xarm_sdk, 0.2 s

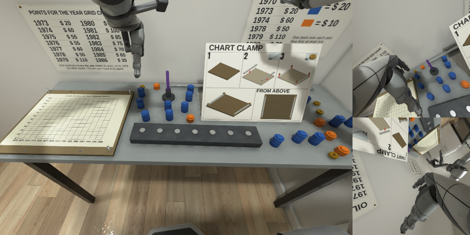R 618 -378 1231, 96 12 25, 2 88 -48, 74, tips 9 -10 133, 17 112 134, 7 47 81, -11 43 71. L 572 44 1050, 0 0 -100, -100 0 0, 73, tips 9 10 133, 16 -112 134, 6 -47 81, -11 -44 72. Base. Camera 133 -11 1274, 67 -8 -74, -12 -99 0
right.set_servo_cartesian([617.7, -377.9, 1230.8, -62.0, 57.4, -58.8])
right.set_gripper_position(604)
right.move_thumb(8.7, -10.2, 133.0)
right.move_index(16.8, 112.3, 133.9)
right.move_middle(6.5, 47.2, 80.6)
right.move_ring(-10.9, 43.3, 71.5)
left.set_servo_cartesian([572.1, 44.3, 1050.4, 179.9, 0.1, -90.0])
left.set_gripper_position(602)
left.move_thumb(8.7, 10.1, 133.0)
left.move_index(16.2, -112.2, 134.0)
left.move_middle(6.2, -46.9, 80.6)
left.move_ring(-10.5, -43.6, 71.7)
base.move(0.0, 0.0, 0.0)

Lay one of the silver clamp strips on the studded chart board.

right.set_servo_cartesian([619.5, -448.8, 1163.5, -163.4, 80.1, -175.1])
right.set_gripper_position(605)
right.move_thumb(8.8, -9.9, 133.1)
right.move_middle(6.3, 46.9, 81.1)
right.move_ring(-10.3, 43.0, 71.3)
left.set_servo_cartesian([572.2, 44.2, 1050.3, 180.0, 0.1, -90.0])
left.set_gripper_position(604)
left.move_thumb(8.8, 9.9, 133.1)
left.move_index(16.8, -112.5, 134.8)
left.move_middle(6.1, -47.1, 81.2)
left.move_ring(-10.6, -42.8, 71.4)
